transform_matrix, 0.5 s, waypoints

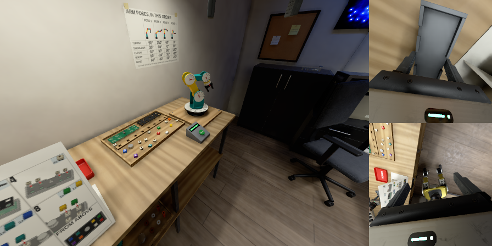R 401 -40 536, 0 0 -100, 0 -100 0, 110. L 73 700 56, 0 0 -100, -26 -97 0, 71. Base. Head 10 35. Camera 127 16 496, 81 14 -57, 18 -98 0
right matrix: 1.000 0.000 0.001 0.401 0.000 -1.000 0.000 -0.040 0.001 0.000 -1.000 0.536; gripper: 0.110
left matrix: 0.967 -0.255 -0.001 0.073 -0.255 -0.967 -0.003 0.700 0.000 0.003 -1.000 0.056; gripper: 0.071
base: 0.000 0.000 0.000
head: 0.176 0.603

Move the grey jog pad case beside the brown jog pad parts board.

right matrix: 1.000 0.000 0.001 0.401 0.000 -1.000 0.001 -0.041 0.001 -0.001 -1.000 0.536
left matrix: 0.965 -0.264 -0.002 0.101 -0.264 -0.965 0.000 0.686 -0.002 0.001 -1.000 0.229; gripper: 0.060
